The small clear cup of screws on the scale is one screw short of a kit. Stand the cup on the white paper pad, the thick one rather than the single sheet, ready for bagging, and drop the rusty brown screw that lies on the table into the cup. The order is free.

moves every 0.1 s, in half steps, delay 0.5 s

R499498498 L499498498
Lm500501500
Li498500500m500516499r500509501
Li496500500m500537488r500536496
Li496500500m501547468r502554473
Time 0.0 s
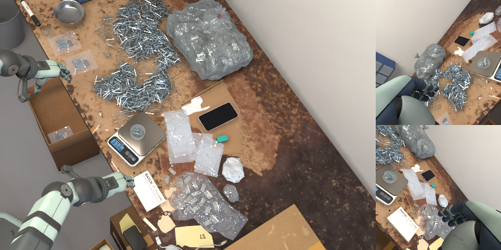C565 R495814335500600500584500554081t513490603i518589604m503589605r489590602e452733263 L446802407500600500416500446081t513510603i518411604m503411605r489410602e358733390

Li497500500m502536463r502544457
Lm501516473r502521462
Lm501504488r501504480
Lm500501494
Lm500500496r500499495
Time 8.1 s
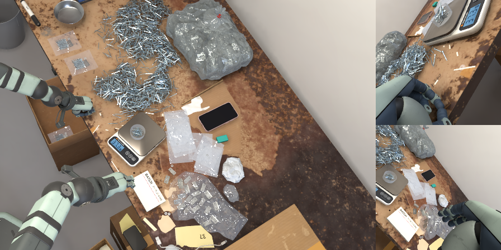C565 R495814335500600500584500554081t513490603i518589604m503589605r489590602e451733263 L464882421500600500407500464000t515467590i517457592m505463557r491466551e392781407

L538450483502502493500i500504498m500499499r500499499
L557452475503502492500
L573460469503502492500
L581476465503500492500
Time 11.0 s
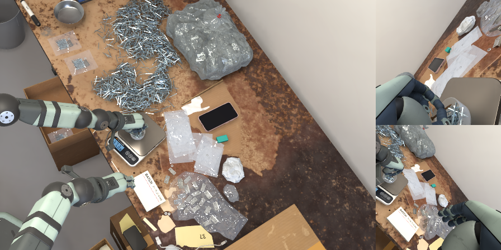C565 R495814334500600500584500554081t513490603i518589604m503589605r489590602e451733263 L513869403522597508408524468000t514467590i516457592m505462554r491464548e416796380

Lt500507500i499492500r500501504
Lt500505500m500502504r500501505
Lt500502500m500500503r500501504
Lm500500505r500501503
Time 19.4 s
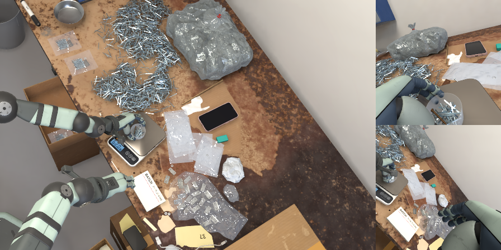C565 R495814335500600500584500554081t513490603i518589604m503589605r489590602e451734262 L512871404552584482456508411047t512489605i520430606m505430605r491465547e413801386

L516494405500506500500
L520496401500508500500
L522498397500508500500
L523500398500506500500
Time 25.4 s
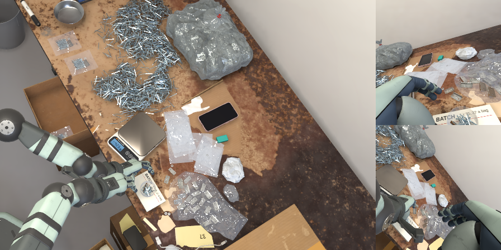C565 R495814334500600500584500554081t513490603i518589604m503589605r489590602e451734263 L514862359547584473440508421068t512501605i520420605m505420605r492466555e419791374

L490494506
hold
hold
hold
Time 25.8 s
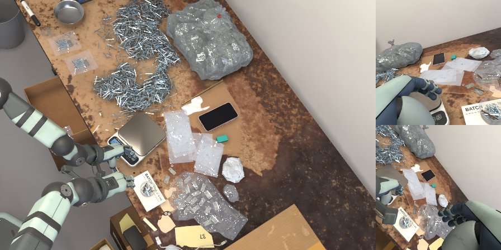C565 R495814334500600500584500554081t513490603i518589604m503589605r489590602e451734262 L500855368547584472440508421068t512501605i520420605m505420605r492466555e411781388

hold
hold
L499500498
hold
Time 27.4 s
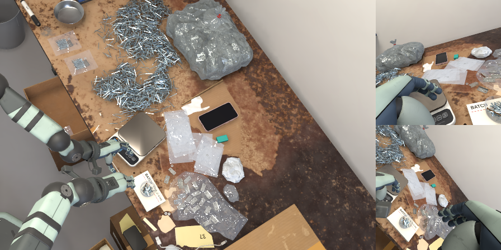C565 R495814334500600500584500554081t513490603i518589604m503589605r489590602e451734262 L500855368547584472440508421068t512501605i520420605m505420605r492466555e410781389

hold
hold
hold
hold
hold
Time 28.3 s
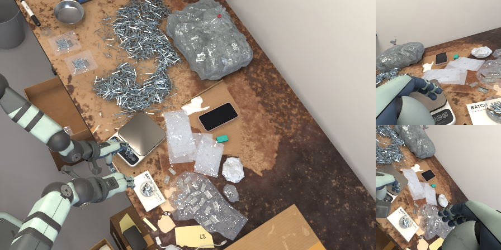C565 R495814334500600500584500554081t513490603i518589604m503589605r489590602e451734262 L500855368547584472440508421068t512501605i520420605m505420605r492466555e410781389

hold
hold
hold
hold
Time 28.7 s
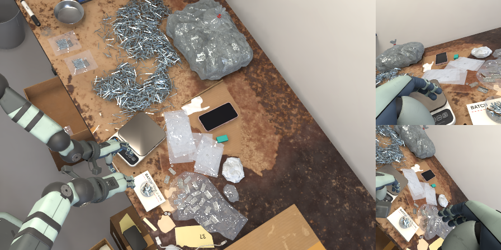C565 R495814334500600500584500554081t513490603i518589604m503589605r489590602e451734262 L500855368547584472440508421068t512501605i520420605m505420605r492466555e410781389

done
